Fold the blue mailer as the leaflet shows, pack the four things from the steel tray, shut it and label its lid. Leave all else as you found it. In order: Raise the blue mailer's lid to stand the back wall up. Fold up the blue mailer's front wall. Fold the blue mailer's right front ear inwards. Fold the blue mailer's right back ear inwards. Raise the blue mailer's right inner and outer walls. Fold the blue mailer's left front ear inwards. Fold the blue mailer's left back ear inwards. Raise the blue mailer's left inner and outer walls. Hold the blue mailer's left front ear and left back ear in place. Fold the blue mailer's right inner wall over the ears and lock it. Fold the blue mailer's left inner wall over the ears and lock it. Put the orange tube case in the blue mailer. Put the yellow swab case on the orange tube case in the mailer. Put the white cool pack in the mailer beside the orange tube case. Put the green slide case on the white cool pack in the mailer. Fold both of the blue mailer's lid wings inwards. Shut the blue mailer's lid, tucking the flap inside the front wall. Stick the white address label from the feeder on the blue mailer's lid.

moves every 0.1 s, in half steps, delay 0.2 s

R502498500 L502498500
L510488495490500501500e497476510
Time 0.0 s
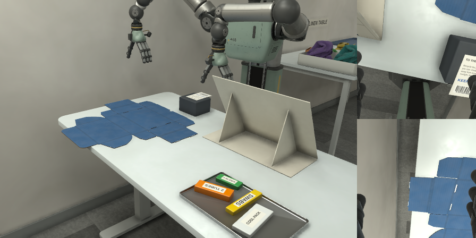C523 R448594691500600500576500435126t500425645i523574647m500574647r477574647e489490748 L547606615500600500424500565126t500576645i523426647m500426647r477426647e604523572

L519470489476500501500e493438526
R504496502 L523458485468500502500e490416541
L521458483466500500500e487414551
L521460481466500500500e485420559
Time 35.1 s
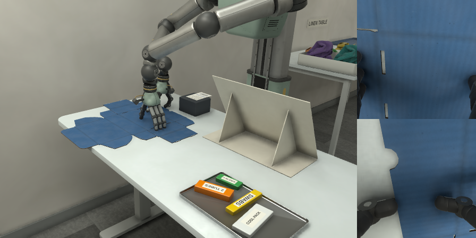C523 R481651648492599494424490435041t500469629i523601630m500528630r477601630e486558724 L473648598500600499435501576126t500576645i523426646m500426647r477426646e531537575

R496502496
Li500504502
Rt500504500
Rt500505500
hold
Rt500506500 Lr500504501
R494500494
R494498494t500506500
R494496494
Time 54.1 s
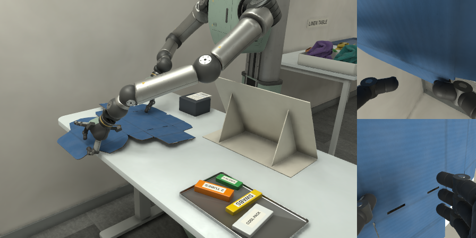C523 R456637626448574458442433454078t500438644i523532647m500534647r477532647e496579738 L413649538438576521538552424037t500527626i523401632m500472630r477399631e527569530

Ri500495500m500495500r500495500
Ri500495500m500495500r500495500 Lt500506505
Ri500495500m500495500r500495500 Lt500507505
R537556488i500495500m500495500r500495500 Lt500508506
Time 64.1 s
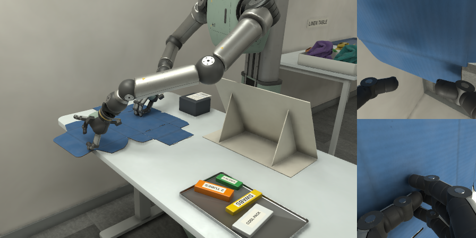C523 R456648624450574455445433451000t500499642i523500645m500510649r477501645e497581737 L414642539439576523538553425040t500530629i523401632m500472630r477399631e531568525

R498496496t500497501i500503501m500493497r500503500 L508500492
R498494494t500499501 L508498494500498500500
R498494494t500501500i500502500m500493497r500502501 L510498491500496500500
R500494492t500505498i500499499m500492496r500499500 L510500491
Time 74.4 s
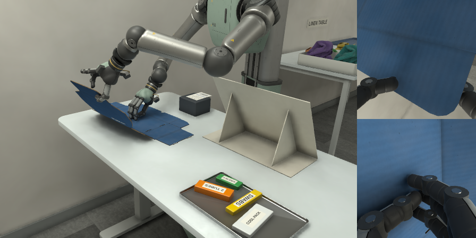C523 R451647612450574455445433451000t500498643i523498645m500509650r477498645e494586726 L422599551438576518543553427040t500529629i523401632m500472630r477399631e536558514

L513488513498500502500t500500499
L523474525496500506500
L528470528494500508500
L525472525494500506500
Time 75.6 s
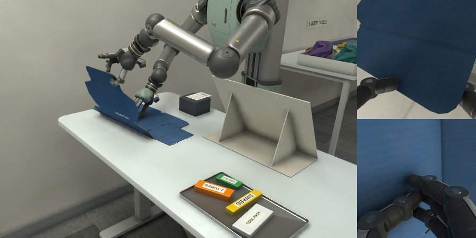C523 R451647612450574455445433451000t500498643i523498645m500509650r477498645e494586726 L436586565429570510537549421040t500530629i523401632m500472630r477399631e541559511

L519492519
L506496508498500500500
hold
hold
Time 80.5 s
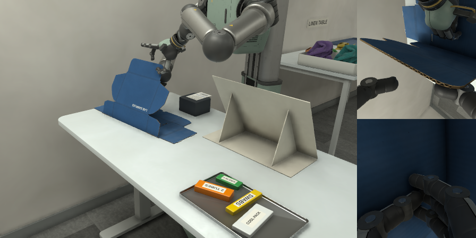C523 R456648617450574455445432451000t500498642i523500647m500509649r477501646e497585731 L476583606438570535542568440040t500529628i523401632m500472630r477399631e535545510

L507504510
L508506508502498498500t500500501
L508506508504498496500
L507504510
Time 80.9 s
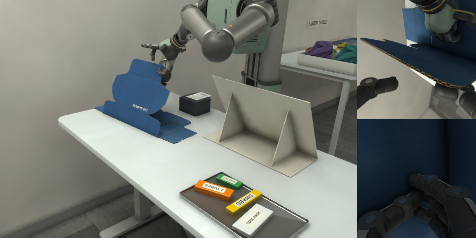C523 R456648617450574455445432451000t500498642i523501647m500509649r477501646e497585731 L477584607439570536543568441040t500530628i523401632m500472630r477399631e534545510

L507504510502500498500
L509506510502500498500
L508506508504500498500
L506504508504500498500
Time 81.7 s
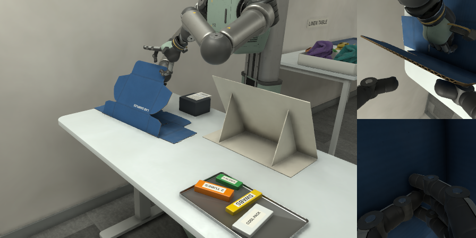C523 R456648617450574455445432451000t500498642i523501647m500509649r477501646e497585731 L480587611441571539546569444040t500530629i523401632m500472630r477399631e533547511

L508504508504500498500
L509504510504500498500
L508504508502500498500
L506504508502500496500
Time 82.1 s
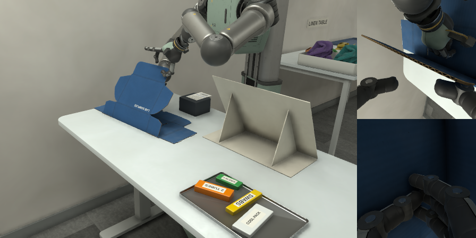C523 R456648617450574455445432451000t500498642i523501647m500509649r477501646e497585731 L481588612443571540547569445040t500530629i523401632m500472630r477399631e534548512

L506504508504500496500
L506504508
L508504508502500498500
L508506508502500498500
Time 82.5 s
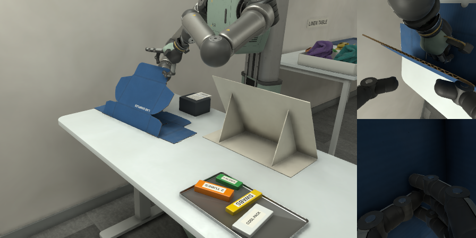C523 R456648617450574455445432451000t500498642i523501647m500509649r477501646e497585731 L483589614444572542549569447040t500530629i523401632m500472630r477399631e533549512

L506506508504500498500
L506504508
L508504506502500498500
L508506508502500498500
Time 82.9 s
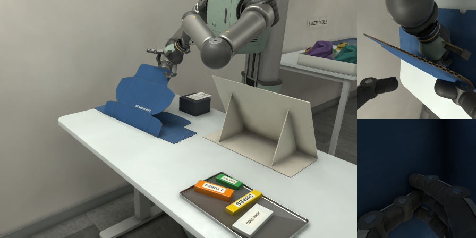C523 R456648617450574455445432451000t500498642i523501647m500509649r477501646e497585731 L484590615446572543550569448040t500530629i523401632m500472630r477399631e534551513

L508506508504500498500t500500499
L506504508504500498500
L506504506502500498500
L508506506502500498500t500501500
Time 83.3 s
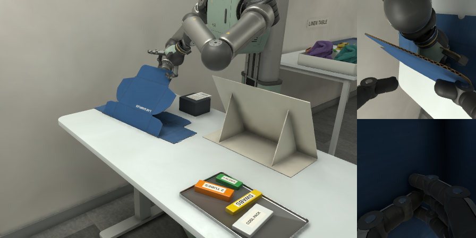C523 R456648617450574455445432451000t500498642i523501647m500509649r477501646e497585731 L486592617447572545551569449040t500529629i523401632m500472630r477399631e534553513

L508508508504500498500
L508508508e504502498
L508506506502498498500
L506504504502500498500
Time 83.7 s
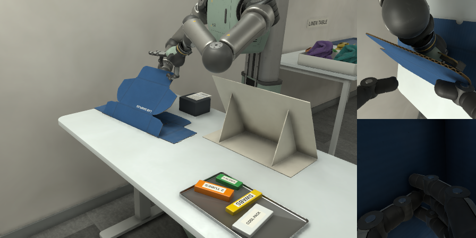C523 R456648617450574455445432451000t500498642i523501647m500509649r477501646e497585731 L487594618448572546552569451040t500530628i523401632m500472630r477399631e535554513

Lt500501501
hold
L502498502
hold
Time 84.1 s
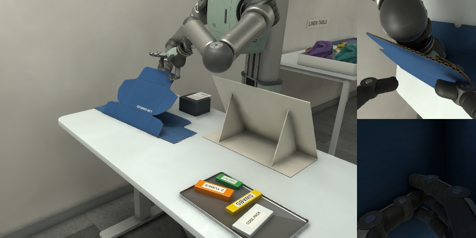C523 R456648617450574455445432451000t500498642i523501647m500509649r477501646e497585731 L488594619449572547553569451040t500530629i523401632m500472630r477399631e535554513

hold
L487486487
L474474473t500499500
L472470470
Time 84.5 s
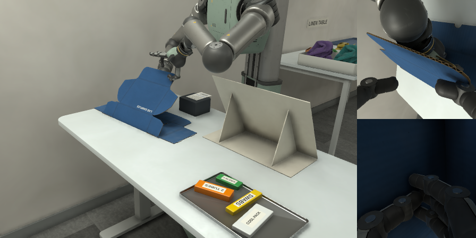C523 R456648617450574455445432451000t500498642i523501647m500509649r477501646e497585731 L488594619449572547553569451041t500530629i523401632m500472630r477399631e535554513

L472472470
L468474468
L468476468
L470476466
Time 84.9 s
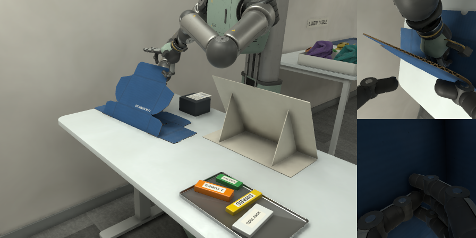C523 R456648617450574455445432451000t500498642i523501647m500509649r477501646e497585731 L481588612449572547553569451040t500530629i523401632m500472630r477399631e538549509

L472476466
L470480464
L468484462
L468486462
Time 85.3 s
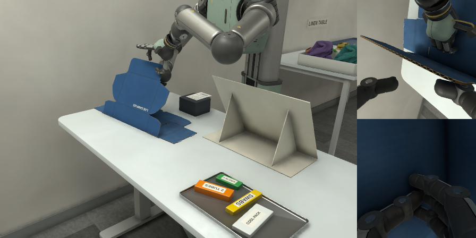C523 R456648617450574455445432451000t500498642i523501647m500509649r477501646e497585731 L474583604449572547553569451040t500530629i523401632m500472630r477399631e541546506

L466486462
L466488464
L466490466
L464492466
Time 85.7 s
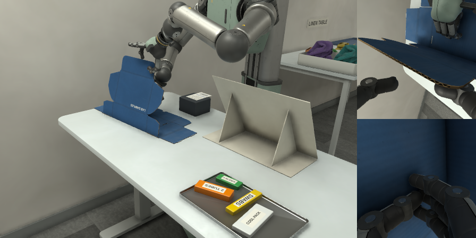C523 R456648617450574455445432451000t500498642i523501647m500509649r477501646e497585731 L466580595449572547553569451040t500530629i523401632m500472630r477399631e545543503

L466494468
L479496479
hold
hold
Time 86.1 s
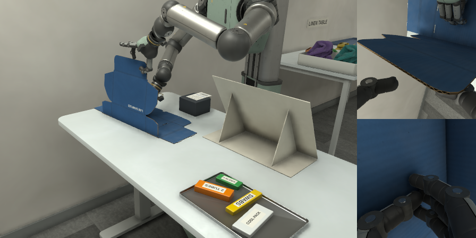C523 R456648617450574455445432451000t500498642i523501647m500509649r477501646e497585731 L459578588449572547553569451040t500530629i523401632m500472630r477399631e546542502

L502498502
hold
hold
hold
L500498502
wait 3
L487500487
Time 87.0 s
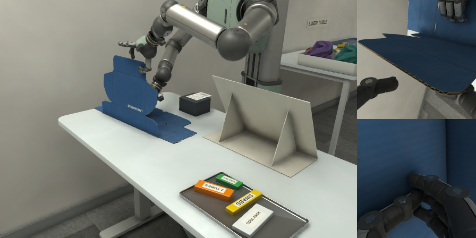C523 R456648617450574455445432451000t500498642i523501647m500509649r477501646e497585731 L459578587449572547553569451040t500530629i523401632m500472630r477399631e546542502

L474502471
L470504464e502492498
L472506464
L472506464500498500500
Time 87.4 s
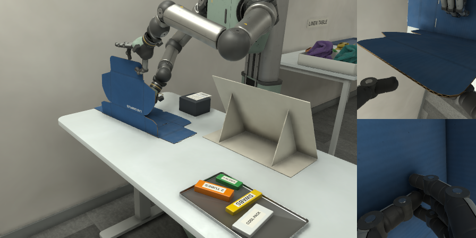C523 R456648617450574455445432451000t500498642i523501647m500509649r477501646e497585731 L455579583449572547553569451040t500530629i523401632m500472630r477399631e546542502

L470508466
L468508466
L470508468
L483504483
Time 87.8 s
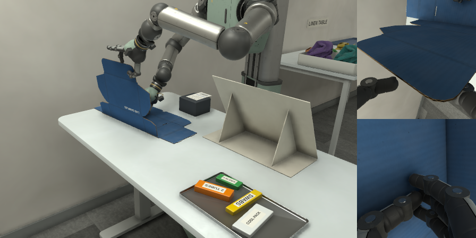C523 R456648617450574455445432451000t500498642i523501647m500509649r477501646e497585731 L449580576449572547553569452040t500530629i523401632m500472630r477399631e546541502

hold
L500498500
hold
hold
hold
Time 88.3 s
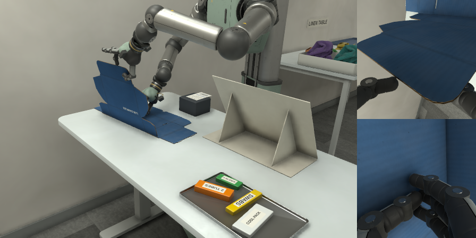C523 R456648617450574455445432451000t500498642i523501647m500509649r477501646e497585731 L445581571449572547553569452040t500530629i523401632m500472630r477399631e545541502

R503492512
R503484520 L502500502
R501478520t500498501i500504500m500494497r500504500
R501474518t500499501m500495497r500504501
R497476518502496502500t500500501i500504501
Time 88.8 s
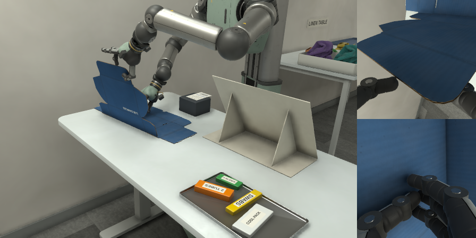C523 R456646619450574455445433450000t500496643i523498646m500508649r477499646e497584733 L444582571449572547554569452040t500530629i523401632m500472630r477399631e545541502

R491484519506490502500t500504498i500500499m500492496r500499499
R481488521510482499500t500505498i500498499
R475492521512476499500t500505498
R473496524514474499500t500507497i500497499m500490495r500498499
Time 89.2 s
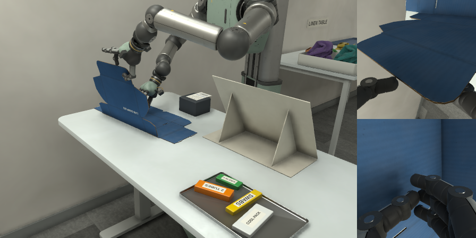C523 R455642623451575455447434447000t500495644i523502646m500508649r477502646e496580737 L445581572449572547553569452040t500530629i523401632m500472630r477399631e545541502

R477496523514472499500t500507497r500498499
R475494523514472499500
R473494524514472499500
R475496521514474499500t500506497r500499500
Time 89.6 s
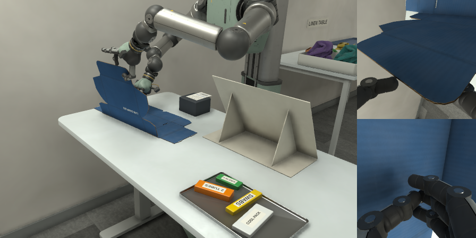C523 R450641628460580454459440431000t500497643i523499645m500509649r477500645e492575738 L444582572449572547554569452040t500530629i523401632m500472630r477399631e545541502

R475494521514474499500m500488495
R475494521514474499500t500507497r500499500
R473494522514472499500
R475494521514472499500
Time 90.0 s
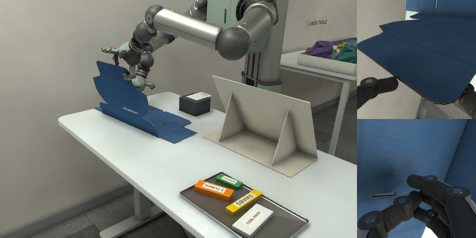C523 R444640633470584456475448418000t500498643i523498644m500509649r477499644e487570738 L444582572449572546553569452040t500530629i523401632m500472630r477399631e545541502

R475494521514474501500t500505497m500488495
R475496521514474501500
R477496521514472499500
R477494519514472499500t500508496i500499499m500487494r500499499
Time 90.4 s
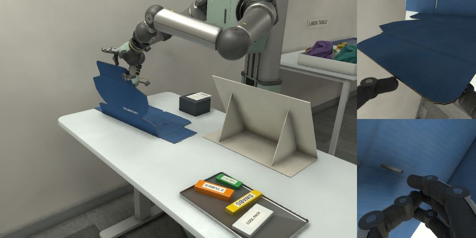C523 R438639638478589459493457410000t500499643i523498644m500510649r477498644e482566736 L444582572449572546553569452040t500530629i523401632m500472630r477399631e545541502

R477494519514472501500t500509495i500498499m500486494r500498499
R477494519514474501500t500510494i500497498m500485493
R475494519514474499500t500511494r500498499
R475496521516472499500t500511494i500498499m500484493r500498499
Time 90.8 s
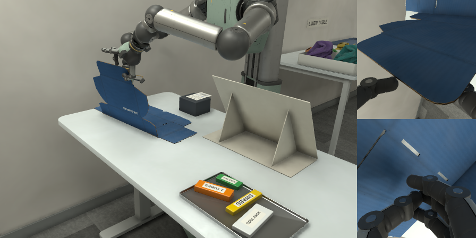C523 R432638642486593465513467407000t500499642i523498644m500510649r477497644e477562732 L444582572449572546554569452040t500530629i523401632m500472630r477399631e545541502

R475496521514472501500t500512493i500498499r500498499
R475494519514474501500t500510494i500499500e474476471
R475494521514474499500t500509495i500500501m500484493r500500501
R475492519514472499500t500508496i500501501m500485494r500501501e470464466
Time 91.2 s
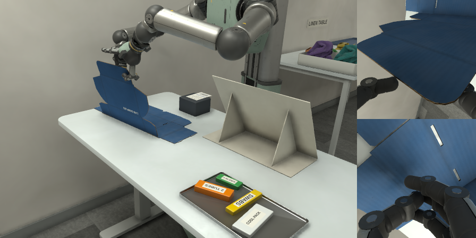C523 R427638647493596473532477408000t500500641i523495642m500510649r477495643e472559727 L444582572449572546554569452040t500530629i523401632m500472630r477399631e545541502

R475498515514474499500t500506497i500502501m500486494r500502501e468460464
R472508504512476497500t500504498i500503501m500487495r500503501
R473522491508474496500t500503498m500488495e472488431
R473526486506474494500t500505497i500501500m500487494r500501500
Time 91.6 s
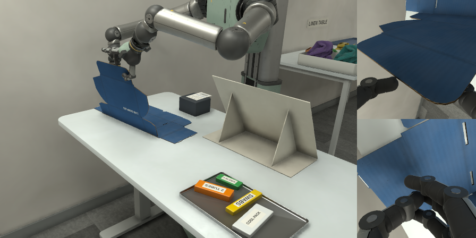C523 R421637651498598482550485415000t500500642i523496643m500510649r477496643e466551720 L444582572449572546553569452040t500530629i523401632m500472630r477399631e546541502

R471528486506476492500t500508496i500499499m500486494r500499499
R473530484508476492500t500511494i500497498m500484493r500497498
R475526481506476494500t500512494
R485514489504486498500t500511494i500498499
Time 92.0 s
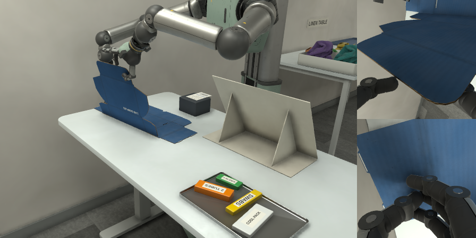C523 R414643649507599488565486425000t500499642i523497644m500510649r477497644e461550704 L444582572449572546554569452040t500530629i523401632m500472630r477399631e546541502

Rt500508495i500500501m500484493r500499500
Rt500506496i500501501m500485494r500501501
Rt500505497
hold
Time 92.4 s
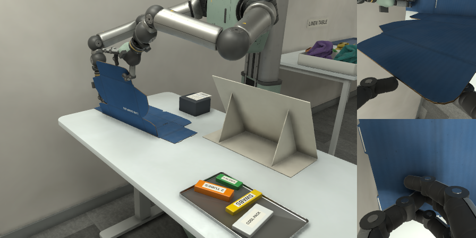C523 R411646646511599492573486433000t500501641i523495642m500511649r477495642e460549690 L445582571449572547553569452040t500530629i523401632m500472630r477399631e546541502

R504504504t500507496
R504506504
R504508504
R502510504
Rm500485494
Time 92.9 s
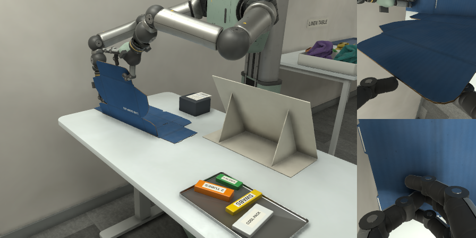C523 R411646646511599491573486433000t500501641i523496643m500511649r477496643e460549690 L445582571449572547553569452040t500530629i523401632m500472630r477399631e546541502

R502512504t500508496i500499500m500484494r500499500
hold
Rm500484494
R502510504t500505497i500501500m500486494r500501500
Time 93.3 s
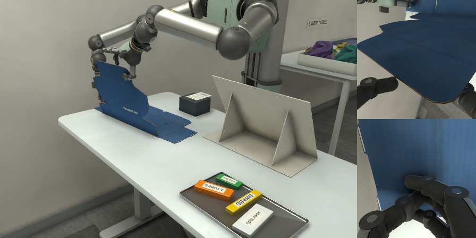C523 R411647646511599491573486433000t500501641i523496643m500511648r477496643e460549689 L445581571449572547553569452040t500530629i523401632m500472630r477399631e546541502

Rt500504498i500502501m500486495r500502501
hold
R504510504t500508495i500499499m500484494r500499499
Rt500508496i500499499r500499499
hold
Rt500511494i500498499m500482493r500498499
Rt500510494m500483493
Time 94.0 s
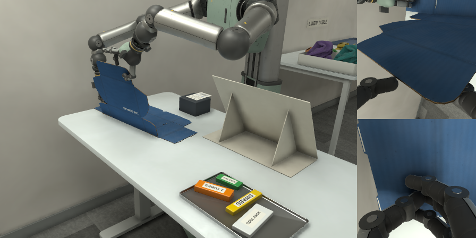C523 R411647646511599491573486433000t500501641i523495643m500511648r477495643e460549690 L445582571449572547553569452040t500530629i523401632m500472630r477399631e546541502

Rt500509495i500499500m500483494r500499500
Rt500507496i500501500m500484494r500501500
hold
Rt500506496
Rt500509495i500499500m500483494r500499500
Rt500511493i500498499m500482492r500498499
Rt500512493m500481492
Rt500509495i500499500m500483493r500499500
R504512504t500510494i500499500m500482493
Ri500500501
Rt500507496i500501501m500483494r500501501
Rt500506497i500502501m500484494r500502501
hold
Rt500506497
Ri500501500
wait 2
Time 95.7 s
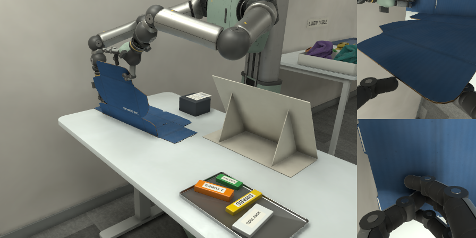C523 R411647646511599491573486433000t500501641i523496643m500511648r477496643e460549690 L445582571449572547553569452040t500530629i523401632m500472630r477399631e546541502

Rt500507496
Ri500499500
hold
L502498504
Ri500501500 L515494521
Rt500506497i500501500 L532488540500502500500
L541484550
Rt500507496i500499500 L539484548
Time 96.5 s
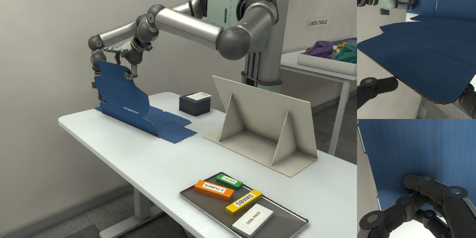C523 R411647646511599491573486433000t500501641i523496643m500511648r477496643e460549690 L447581574449572547553569452040t500530629i523401632m500472630r477399631e546541502

Ri500499500 L541492546
L545500546
Ri500501500 L547502547
Rt500506497i500501500 L547500549
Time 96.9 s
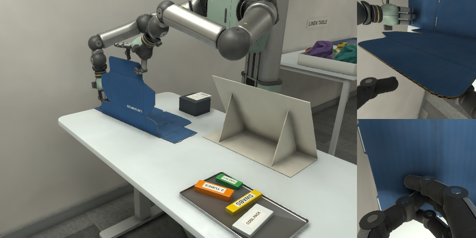C523 R411647646511599491573486433000t500501641i523495643m500511648r477496643e460549690 L456578585449572547553569451040t500530629i523401632m500472630r477399631e546541502

L547504553
Rt500507496i500499500 L545510554502502498500
Ri500499500 L543516552504500496500t500500499
L543518548504500496500
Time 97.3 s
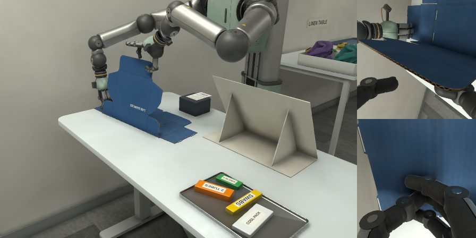C523 R411647646511599491573486433000t500501641i523496643m500511648r477496643e460549690 L465579594449572547553570451040t500530629i523401632m500472630r477399631e545543503

Rt500506497i500501500 L545522548504500496500e487512511
Ri500501500 L543522544504500494500
L538526542504500492500t500501500
Rt500507496 L536534542506502492500
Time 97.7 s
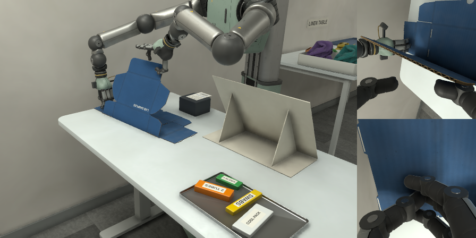C523 R411647646511599491573486433000t500501641i523496643m500511648r477496643e460549690 L476584606451572549555569453040t500529628i523401632m500472630r477399631e542546506

L536536540506502492500
Ri500499500 L536536540503500490500
L532536542503500488500t500500501
Rr500499500 L527540545505502486500
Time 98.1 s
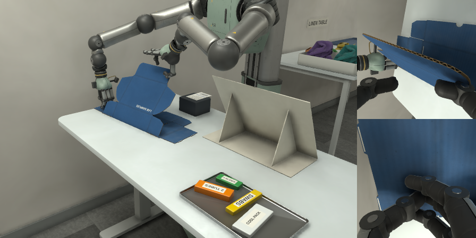C523 R411647646511599491573486433000t500501641i523496643m500511648r477496643e460550690 L484591615456573552559567455040t500530628i523401632m500472630r477399631e539551509

Rr500500499 L522542543505502486500t500500501
Rt500506497i500501500r500501500 L520544539503502484500
Rr500501500 L520548537503502484500
Rt500508496i500500499r500499500 L518552535505502486500
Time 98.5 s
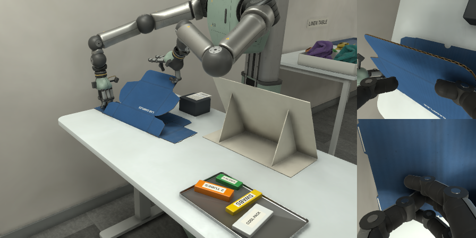C523 R411647646511599491573486433000t500501641i523495643m500511648r477495643e460550690 L490601625465576555566562457041t500530629i523401632m500472630r477399631e535558515

Rt500509495m500483494 L518554531507502486500
Ri500499499 L518552527507502486500
Rt500508495 L511532517504500492500
Rt500507496i500500501
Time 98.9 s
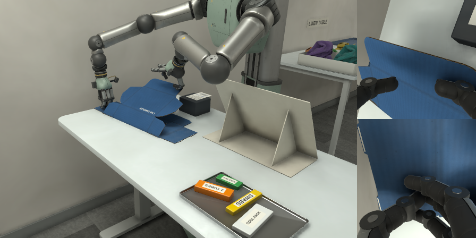C523 R411647646511599491573486433000t500502641i523495642m500511648r477495643e460550690 L494612632475577559572555458040t500530629i523401632m500472630r477399631e535566520

hold
Rt500508496 L500500500
Rt500506497i500501500m500484494r500501500
Rt500505497i500501500m500485494r500502500
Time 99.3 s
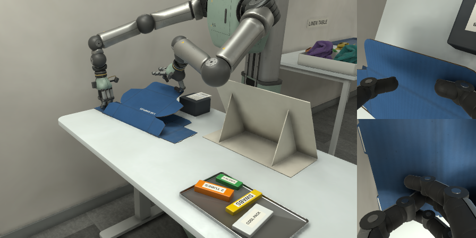C523 R411647646511599491573486433000t500502641i523495643m500511648r477495643e460549690 L495615633477577559573554458040t500530629i523401632m500472630r477399631e536569522

Rm500485495r500502501
Rt500507496i500499500m500483494r500501500
Rt500511494i500498499m500482493r500498499
Rt500510494
hold
Rt500507496i500501500m500483494r500500501 L500500500t500500499
Rt500508495i500501500r500500501
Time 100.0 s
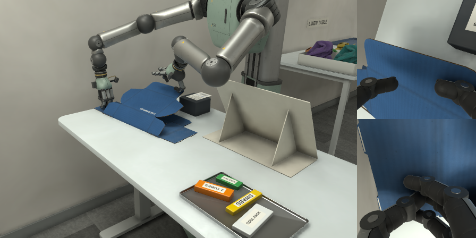C523 R411647646511599491573486433000t500502640i523495642m500511648r477494642e460550690 L495615633477577559573554459040t500530629i523401632m500472630r477399631e536569522

Ri500501500
Rt500507496 L500500500
Rr500500499
Lt500500501
Rt500508495i500499500m500482493
Rt500510494i500498500r500499500
Ri500498499m500481492r500499499
Rm500482493r500499500 Lt500501500
Rt500508495i500501500m500483493r500501500 L500498500
Rt500509495i500501500m500482493r500500501 L493480488498500506500e495480488
L487458477495498512500
